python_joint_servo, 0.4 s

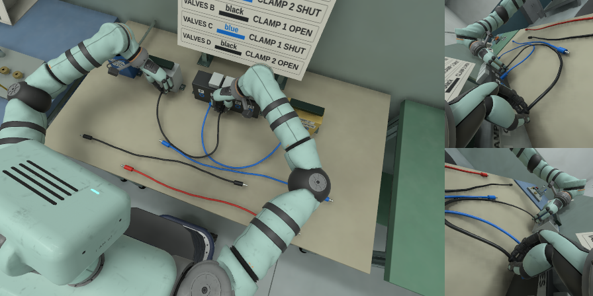R joints 96 52 -63 78 140 -83 -22, 598 -85 44, -1 0 -100, 1 100 0, 8, tips 12 29 104, 20 49 105, 5 49 105. L joints 91 56 -57 77 141 -90 -23, 604 134 46, -1 0 -100, -2 100 0, 8, tips 13 -29 104, 21 -49 105, 6 -49 105. Torso joints 129. Base. Camera 228 -218 687, 35 12 -93, 33 -94 0
right.servo_j([1.673, 0.913, -1.103, 1.358, 2.435, -1.455, -0.387])
right.gripper.move(0.008)
right.move_thumb(0.012, 0.029, 0.104)
right.move_index(0.020, 0.049, 0.105)
right.move_middle(0.005, 0.049, 0.105)
left.servo_j([1.597, 0.977, -1.000, 1.339, 2.459, -1.564, -0.409])
left.gripper.move(0.008)
left.move_thumb(0.013, -0.029, 0.104)
left.move_index(0.021, -0.049, 0.105)
left.move_middle(0.006, -0.049, 0.105)
torso.move(0.129)
base.move(0.000, 0.000, 0.000)

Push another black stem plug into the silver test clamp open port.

right.servo_j([1.671, 0.917, -1.102, 1.367, 2.433, -1.453, -0.384])
right.gripper.move(0.000)
right.move_thumb(0.014, 0.051, 0.095)
right.move_index(0.018, 0.040, 0.101)
right.move_middle(0.005, 0.037, 0.099)
left.servo_j([1.597, 0.976, -1.000, 1.336, 2.460, -1.565, -0.410])
left.gripper.move(0.000)
left.move_thumb(0.017, -0.051, 0.095)
left.move_index(0.018, -0.038, 0.101)
left.move_middle(0.005, -0.037, 0.099)
